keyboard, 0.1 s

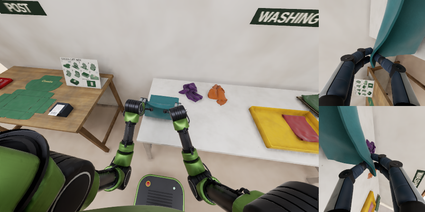R 129 623 483, 19 42 89, 8 -91 41, 0, tips 0 -8 146, 12 6 148, -12 8 147. L -106 618 522, 15 43 89, -7 90 -42, 0, tips 0 10 146, 12 -6 148, -12 -8 148. Base. Head 8 52. Camera 861, 0 79 61, 100 0 0

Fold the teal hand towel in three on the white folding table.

R> d1 r8 w7 L> d1 r7 w7
